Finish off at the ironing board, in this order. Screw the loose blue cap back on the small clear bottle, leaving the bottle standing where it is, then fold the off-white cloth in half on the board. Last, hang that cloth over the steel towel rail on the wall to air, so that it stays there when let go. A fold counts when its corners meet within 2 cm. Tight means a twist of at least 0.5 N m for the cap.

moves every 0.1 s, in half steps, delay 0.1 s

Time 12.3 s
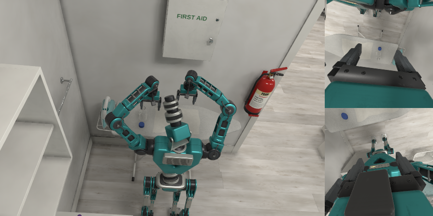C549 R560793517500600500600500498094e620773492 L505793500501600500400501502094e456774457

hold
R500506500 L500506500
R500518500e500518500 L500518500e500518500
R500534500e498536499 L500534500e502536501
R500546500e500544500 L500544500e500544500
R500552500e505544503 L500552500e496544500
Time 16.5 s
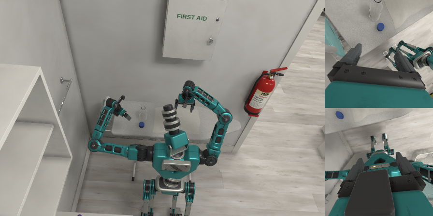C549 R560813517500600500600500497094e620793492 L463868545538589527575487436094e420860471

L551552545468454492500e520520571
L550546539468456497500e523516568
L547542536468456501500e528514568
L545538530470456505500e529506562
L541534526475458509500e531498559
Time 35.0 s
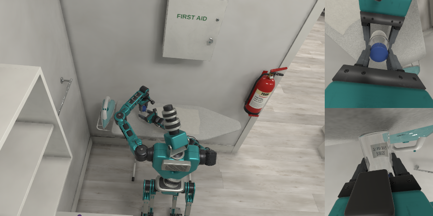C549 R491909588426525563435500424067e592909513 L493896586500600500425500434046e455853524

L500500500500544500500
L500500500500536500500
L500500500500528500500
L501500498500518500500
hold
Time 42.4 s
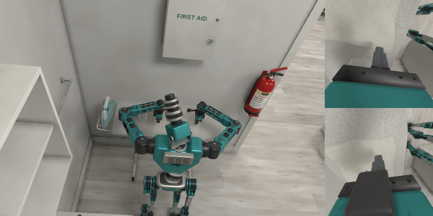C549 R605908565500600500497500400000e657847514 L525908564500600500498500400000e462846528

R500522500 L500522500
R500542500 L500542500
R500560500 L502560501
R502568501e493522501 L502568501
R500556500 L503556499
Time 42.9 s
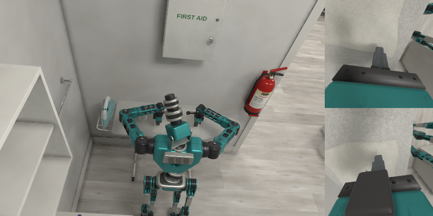C549 R605921565500600500497500400000e656852514 L526921564500600500498500400000e463852528

R500534500 L501536498
R503518495 L502516496
R507508490 L506506492
R515504481 L514504482
R523504469 L522504471
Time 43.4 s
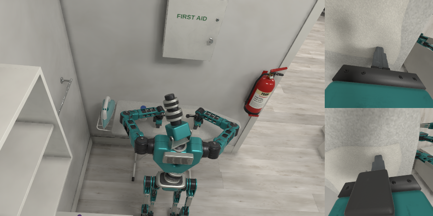C549 R606926564500600500497500400000e656854513 L526926563500600500498500400000e464854527

R528504463 L526504464
R529504461 L526504462
R527504460 L528504463
R527504460 L528504463
R529504461 L526504462
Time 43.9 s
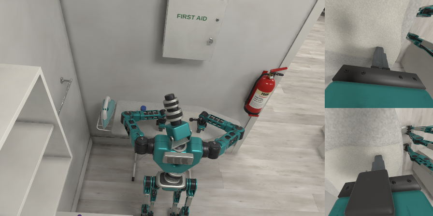C549 R612926555500600501498501400000e664853506 L533926554500600501498501400000e466855528

R528504463 L526504462
R523504469 L521504468
R516504477 L515504476
R510504485 L509504487
hold
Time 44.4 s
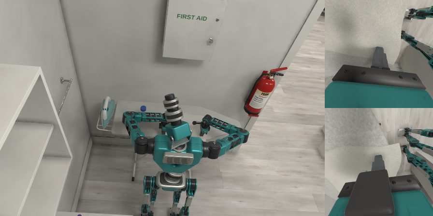C549 R618926547500600501497501400000e670851499 L538926547500600501498501400000e468856529

hold
hold
R503496495500500500514 L503496495501500498514
R501488494503500499508 L502488492504502497508
R501478494509500500500 L499478493508502493500e478484495
R503474490514498503504 L495476493512504486510
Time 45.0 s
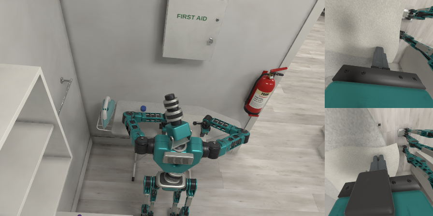C549 R618925546500600501497501400006e671851498 L539925546501600502497502400000e468856528

R506482489517498506500 L494484490515506476500
R506490488519498507508 L495492488517508471508
R506494488520498506500 L494496490518508469500
R506496488520498506504 L492496489517508468504
R506496488519498507500 L493496487517510468500
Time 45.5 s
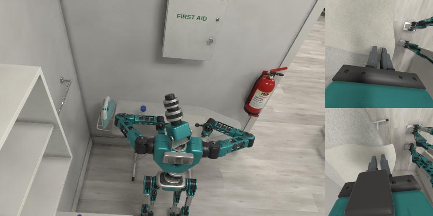C549 R620920543495598520499520402018e678848485 L537920543526595517494519402018e450856518

R505496487519498507503 L493496487518510469503
R507496486520498508500 L493496487518510469500
R507496486520498508504 L491494486517508468504
R506494488519498507500 L491494486517508466500
R505496487520498506504 L493494487518510469504
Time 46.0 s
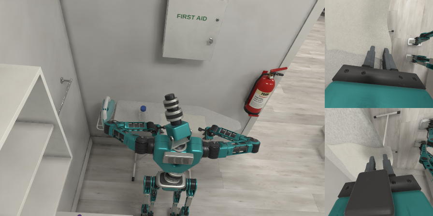C549 R621919540488592536499536407025e681845474 L535919540552581527493536407025e437858505

R506498485521498507500 L493496487521508473500
R506498485521496507500 L494498486521506477500
R503498490513496505500 L497498489
L499500497504500497500
hold
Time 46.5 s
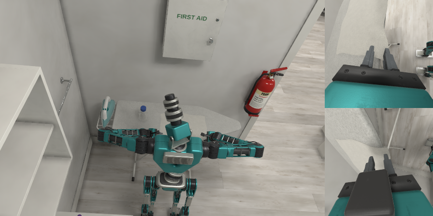C549 R623918536482584551499552415029e683841464 L533918536570562535497552415029e430859492

Re500510496 L500500500e501502498
Le501498503
hold
hold
Re497506496
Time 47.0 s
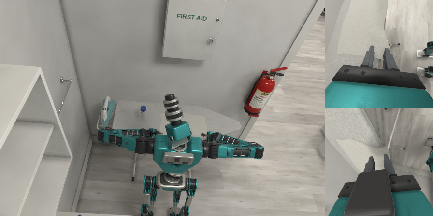C549 R623918536481584551499552415029e683843463 L533918536570561536498552415029e430859492

hold
Re498508495
Re499514488
hold
hold
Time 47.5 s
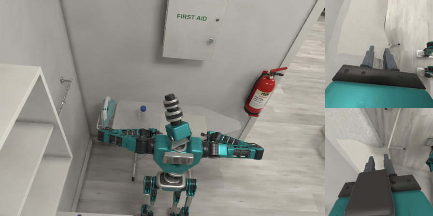C549 R623918536481584551499552415029e683845462 L533918536570561536498552415029e430859492

Re499512493
hold
Re497518487
Re497522485
Re495528484
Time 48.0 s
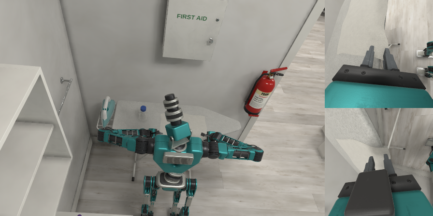C549 R623918536481584551499552414029e683849459 L533918536570561536498552415029e430859492

Re494532481
Re491536478
Re488544476
Re482556470
Re476562467
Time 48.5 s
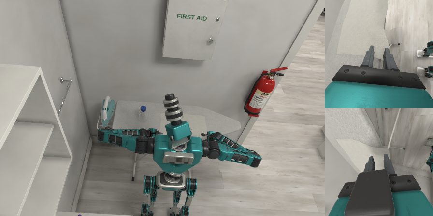C549 R623918536481584551499552414029e681857454 L533918536570561536498552415029e430859492

Re471564469
Re464568470
Re458568472
R499502497504500500504e461556466 L499502497504500500504
R499506493514498503500e472528450 L500506491514498498500
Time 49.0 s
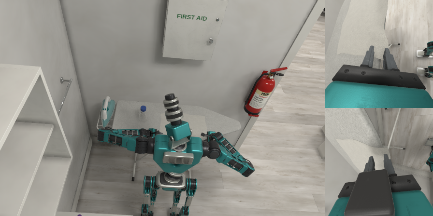C549 R623918536481584551499552415029e672875445 L533918536570561536498552415029e430859492

R500508487524496506508 L501506485522498500508e495546448
R501506485524496506500 L501504485522498500500e501560433
R499504488518496505500 L499504488520496501500e506562427
R499506493516496504500 L498506490516496504500e515562422
R500506491516496504500 L500506491514496503500e522560419
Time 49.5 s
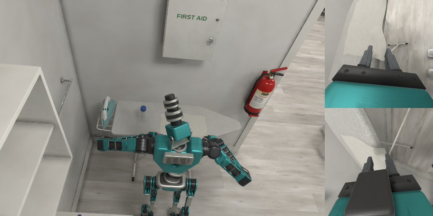C549 R623920533475572565499567426037e665877429 L533919533569554548499567426037e431875474

R499506488516496504504 L498508490515496501504e528556415
R499508488521496504500 L499510488521496504500e543562396
R500510487525496504500 L498510486524494506500e559562382
R499512484527496505500 L499514484527494505500e565548383
R500518487529496504500 L498520486530496502500e564532398
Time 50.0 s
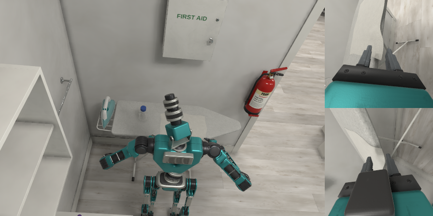C549 R623922529470557577499580440041e662873419 L533922529565546560499580440041e443890446

R500522491529496501500 L497524492530496502500e550518425
R500520496522498500504 L500522496523496503504e531510457
R499514497513500500500 L501514498513500500500e516504481
Le505502494
R500502500502500501497 L500502500502500501500
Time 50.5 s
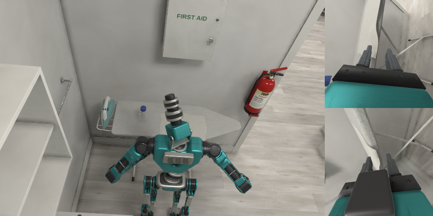C549 R623927528468540586499590457045e661873417 L533927528564534569499590457043e451893435

L500500500500498500497
hold
L500500500500500500500
hold
hold
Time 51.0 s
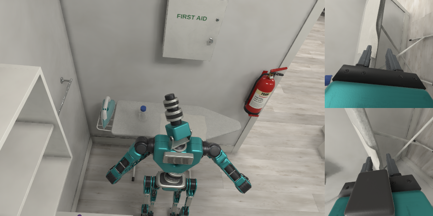C549 R623927528468540586499591458042e661873417 L533927528563533570499591458042e452893434

R499496511 L500496509
R500492522 L499492520
R500492530 L499490529
R500490534 L498492530
R500490531 L499490529e502510522
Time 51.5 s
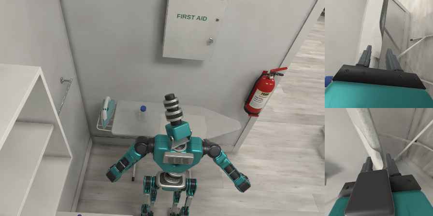C549 R623925534468539586499591458042e661876421 L533925533563533570499591458042e451895439

R499492524 L499492524e506508514
R501496512e495510506 Le503504508
Re494506499
L500500500
R500500500500500500460 L500500500500500500460
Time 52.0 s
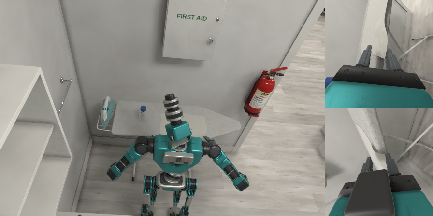C549 R623924537468540586499591458042e661878423 L532924536563533570499591458042e452896441

R500500500500500500460 L500500500500500500460
R500500500500500500460 L500500500500500500460
R500500500500500500460 L500500500500500500465
hold
hold
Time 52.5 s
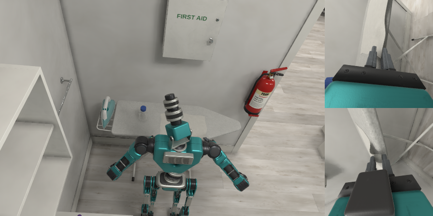C549 R623924537468540586499591458017e661878423 L532924536563533570499591458013e452896441

hold
hold
R499504497
hold
hold
R499498502493500501500 L500492504496500500500e507506499
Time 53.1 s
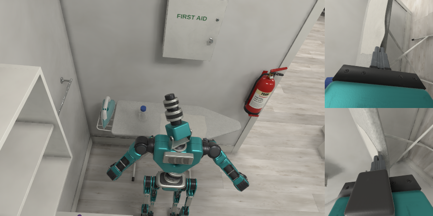C549 R623923537468539586499591459002e661879423 L532924536563533570499591458002e452896441

R501488507487500500500 L502484510488498501500e515512501
R502472517478500500500e513500523 L502470517478498502500e526520511
R501458525470500500500 L501458525471498503500
R502456530468500501500 L502454530469496504500
R502456535466500500500 L502456535466496505500
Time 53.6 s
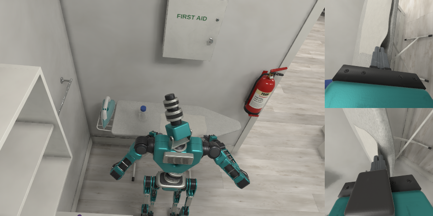C549 R623915542468557576498580440002e665879431 L533915542561549563498580440002e458901448

R502458539466500500500 L504458540464496504500e516518605
R503462542466500500500 L502462544464496504500e511506618
R505468543465500502500 L502468544466498505500
R508472545466500500500e512488603 L504472545466498505500
R506476548466500500500e491508605 L504478549466498505500
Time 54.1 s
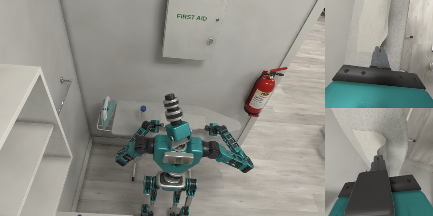C549 R624906553467576556498558419002e674874454 L534906552557567547498559419002e462903472

R504482554466500500500e478514608 L504486554466498505500
R505488556466500500500e469510608 L503492555466498505500
R505492556466500500500 L505496556466498505500
R505502559468498501500 L504504558466498505500
R505512561469500500500 L505512561469500504500
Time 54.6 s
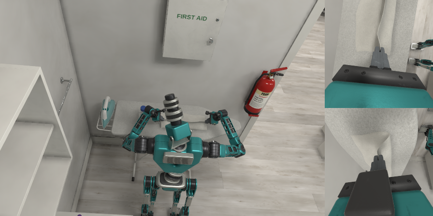C549 R625903568466590527497528404002e667876483 L535903568553582523498529404002e471897499

R505518561470500500500 L505520561470500502500
R506524562471500499500 L504526563470498502500
R506534557476500499500 L504534558474498502500
R506540555479502501500 L503540555479500501500
R506544548485502499500 L502544548486500502500
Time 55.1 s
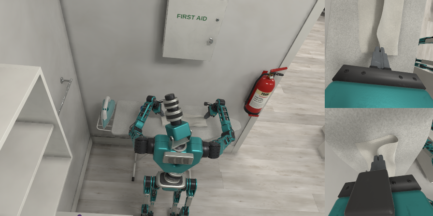C549 R626910584465594501498501400002e652871509 L536910584551586499497500400002e482884518

R505546543489500499500 L503546542490498502500
R505540534492500498500 L501540532493498501500
R504528522495502497500 L501528523496500500500
R503514511 L500516513497500501500
R503506504500500500500
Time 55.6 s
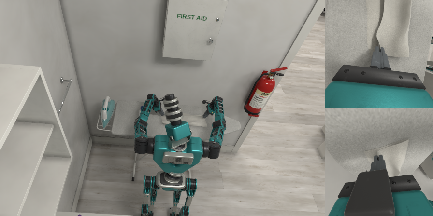C549 R627919593466594492498491400002e635860524 L537919594551585491497491400002e491873526

hold
R502506501
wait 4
L499502502
hold
hold
R502506501503502499514 L499502502502500501514
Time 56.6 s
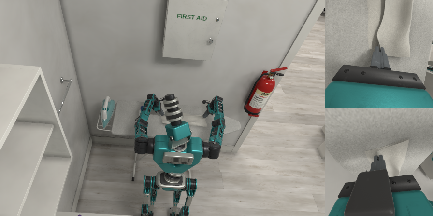C549 R627919593466594492498491400002e633858526 L537920594551586491497491400002e492872527

R503506504504502500519 L499502502504500502519
R503506504506500501500 L499500502506500501500
R500502504509500500528 L501498503507500499527
R501500503509500500500 L500498504509500500500
R501500503509500500521 L502498505509500500520e500514491
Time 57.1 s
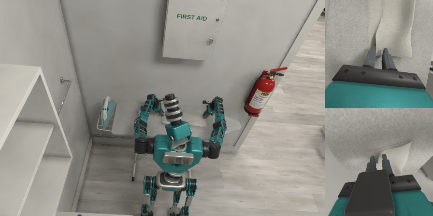C549 R627920594466594497498496400026e637862523 L537920594551586495497495400027e490874526

R501500507509500500500 L501500507509500500500
R501498512512500499500 L501500512512500499500
R501498521516500499500 L500498522516500499500
R501494528519500498500 L500494527519500503500
R500480518514502491500 L500478518514498512500
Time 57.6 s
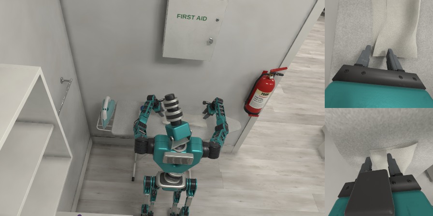C549 R628919597466594507498507400047e641865520 L537920597551586504497507400047e490877524

R499464502507502486500 L501464503508498520500
R499450493504502484500 L501452494505496525500
R501446489500502482500e512494495 L499446488501496528500
R499444479497502480500 L499442479498496530500
R498444470495504479500 L500444470497496532500
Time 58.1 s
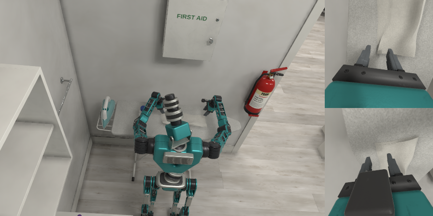C549 R628907597480597514498514401047e646865517 L537907598531594512498514401047e489872527

R501444460495504479500 L500444462497496532500e498466517
R501448455492502480500 L501446455495496531500e490456520
R500458462493500483500 L498456461493498526500e493458519
R499470472495500488500 L499470472494498520500e497466514
R498484486e507488499 L500484487e498480508
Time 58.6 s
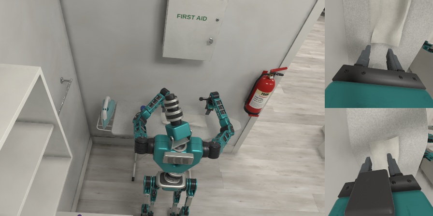C549 R627894587499600510498510400047e650862515 L537894588503599510497510401047e488863531

R500496496498500499500 L500496496
hold
R499502502500500500500
R500500500 L500500500500498500504
R502500492 L506506497500486500500e501496503
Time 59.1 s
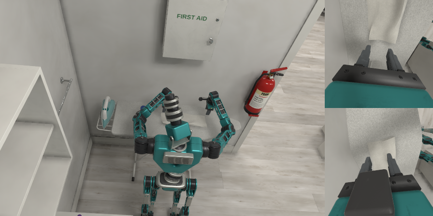C549 R627892586500600509498509400047e651861515 L537892586500600509498509400047e488862531

R505500482e520496488 L513512493498472499512e501494503
R509500473e532490478 L517518489496456498500e500490504
R513498466e537488472 L523524485497442496507e500488504
R513500462e538486470 L524528483497436496500
R513502462e539484468 L524526483497434496508
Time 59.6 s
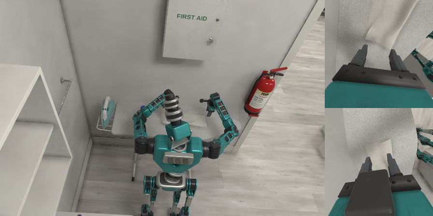C549 R629892579500600509498509400047e659859509 L541897584499600507536507407066e489861532

R513502462 L527528482496434498500
R513500462 L526526484496434498507e521514495
R513500462 L526526484497436496500e518514496
R513500462 L524528483497436496508
R513500462 L527528482496434498500
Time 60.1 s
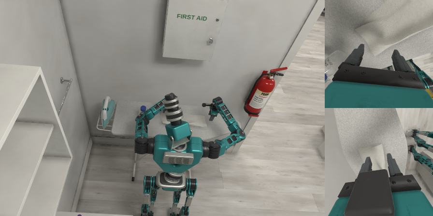C549 R633892568500600509498509400047e667858500 L548905579499600503584503446085e495866530

R513498462 L526526484498436499505e516510495
R513500457 L523532485499444497500e509510496
R514500455 L517540489499454497500
R516500452 L511554492498472499500
R516500452 L505560498498490499500
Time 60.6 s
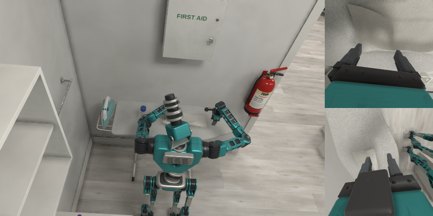C549 R636892558500600509498509400047e673856492 L554913575500600500600500493094e498869529

R513500466 L500554500500498500500
R506500485 L500540500
L499528497500500500497
L500514500501500498490
L500508500500502500490
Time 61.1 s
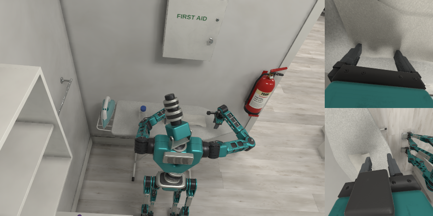C549 R639892550500600509498509400047e677854484 L554925575500600500600500498088e499874526

L502508501498502499495
hold
L500508500501500498490
hold
L501508498498500499500
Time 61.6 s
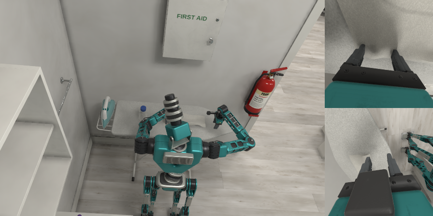C549 R639892550500600509498509400047e677854485 L554925575499600501600501498072e499874526

hold
L501508498498502499490
hold
L501508498498500499496
hold
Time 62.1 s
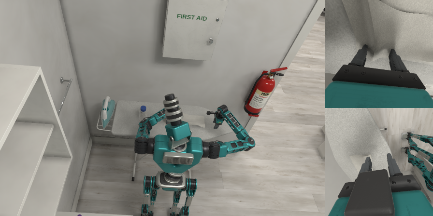C549 R639892550500600509498509400047e677854485 L554925575499600501600501498063e500873526

L500508500499500497490
hold
L501508498498502499497
hold
L501508498498500499490
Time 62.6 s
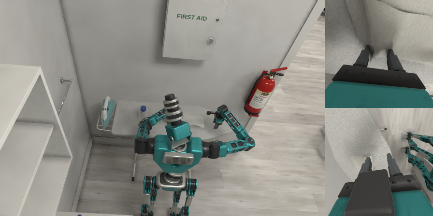C549 R639892550500600509498509400047e677854485 L555925575500600501600500497050e499873526

hold
L498508499498500499497
hold
L498508499500500500490
hold
